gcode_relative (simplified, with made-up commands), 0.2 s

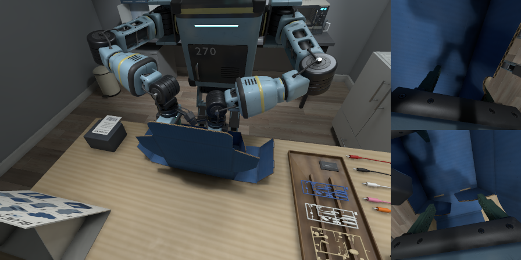R 492 -102 88, 4 0 -100, 100 -7 4, 93. L 433 50 16, -3 0 -100, -100 5 3, 63. Base. Camera 942 123 602, -69 -21 -70, -23 97 -7

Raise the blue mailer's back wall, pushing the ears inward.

T1 G91 G1 X-0.4 Y11.4 Z-0.9 A0.0 B-0.2 C-0.9 S93.7
T2 G91 G1 X0.0 Y0.0 Z0.0 A0.0 B0.0 C0.0 S63.7
